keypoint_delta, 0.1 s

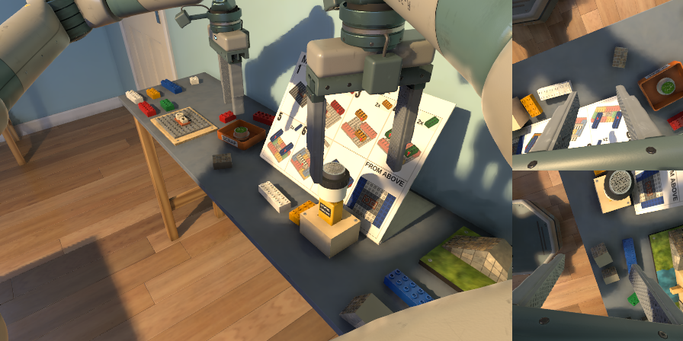R 116 281 392, 0 100 1, 99 -1 15, 97. L -74 351 763, 0 100 -1, -38 0 93, 56. Camera 559, -4 58 81, 100 6 0

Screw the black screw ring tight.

R502499466499499493497501503 L500500500499500500499500500
